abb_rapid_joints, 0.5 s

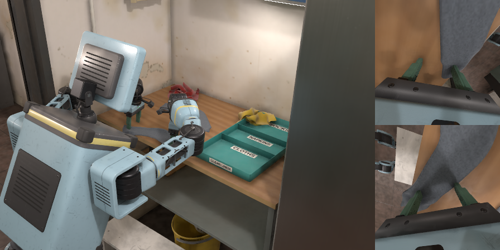R joints 119 5 -85 61 -87 92 -64, 591 3 15, -6 9 -99, 87 50 0, 80. L joints 119 38 -85 79 -96 101 -37, 595 279 15, -3 14 -99, -98 -20 0, 71. Torso joints 368. Base. Camera -620 -1073 969, 68 56 -47, 63 -77 0
T_ROB_R: MoveAbsJ [119.5,5.1,-84.8,60.9,-87.3,91.9,-63.9], vmax, fine, tool0;
T_ROB_R: g_MoveTo 80.0;
T_ROB_L: MoveAbsJ [119.1,37.6,-85.0,79.3,-96.2,101.1,-37.3], vmax, fine, tool0;
T_ROB_L: g_MoveTo 71.5;
Set_torso [368.4];
Set_base [0.0,0.0,0.0];

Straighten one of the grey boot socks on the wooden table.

T_ROB_R: MoveAbsJ [121.8,5.1,-83.6,60.5,-86.0,94.2,-63.8], vmax, fine, tool0;
T_ROB_R: g_MoveTo 80.1;
T_ROB_L: MoveAbsJ [121.4,37.4,-84.0,79.2,-95.0,103.8,-37.4], vmax, fine, tool0;
T_ROB_L: g_MoveTo 71.6;
Set_base [0.2,-0.1,0.0];
